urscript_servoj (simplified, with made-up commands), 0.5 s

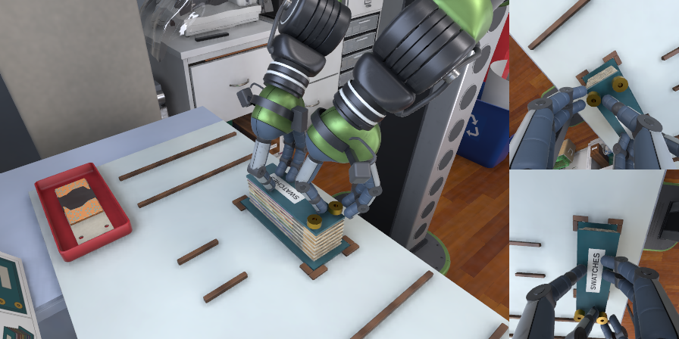R joints -46 15 58 -33 -44 -126, 463 117 95, 0 0 -100, -98 -18 0, 20, tips 0 -19 145, 12 18 147, -12 18 146. L joints 8 -8 86 34 -54 120, 439 220 96, -3 0 -100, 79 -62 -2, 22, tips 0 20 145, 12 -19 146, -12 -19 147. Torso joints 815. Base. Camera 749 465 446, -46 -66 -60, -81 59 -3
right: servoj([-0.8056, 0.2627, 1.0120, -0.5779, -0.7635, -2.1966])
right: rq_move(215)
right: set_thumb([0.000, -0.019, 0.145])
right: set_index([0.012, 0.018, 0.147])
right: set_middle([-0.012, 0.018, 0.146])
left: servoj([0.1314, -0.1402, 1.4992, 0.5921, -0.9470, 2.0980])
left: rq_move(210)
left: set_thumb([0.000, 0.020, 0.145])
left: set_index([0.012, -0.019, 0.146])
left: set_middle([-0.012, -0.019, 0.147])
set_torso([0.815])
set_base([0.000, 0.000, 0.0000])

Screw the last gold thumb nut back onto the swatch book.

right: servoj([-0.8050, 0.2627, 1.0035, -0.5837, -0.7537, -2.1893])
right: rq_move(210)
right: set_thumb([0.000, -0.020, 0.146])
right: set_index([0.012, 0.021, 0.148])
left: servoj([0.0898, -0.1695, 1.5256, 0.4596, -0.7930, 2.3922])
set_base([0.000, 0.000, -0.0001])
